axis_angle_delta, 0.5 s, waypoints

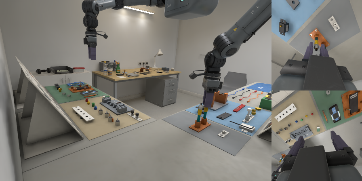R 577 -161 286, 0 0 -100, 0 -100 0, 94. L 122 369 114, 0 0 -100, 59 81 0, 27. Base. Camera 719 844 360, -40 -87 -28, -91 40 4

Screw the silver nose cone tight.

right position: 0.0 0.0 0.0
left position: -0.1 -0.1 0.0; rotation: 0.00 0.00 1.00 63.8
